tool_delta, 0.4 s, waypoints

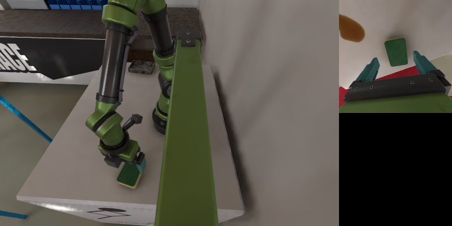R -135 465 190, 0 100 0, 95 0 -30, 94. Camera 1383, 0 76 65, 100 0 0

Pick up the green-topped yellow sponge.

R497503543500500501500
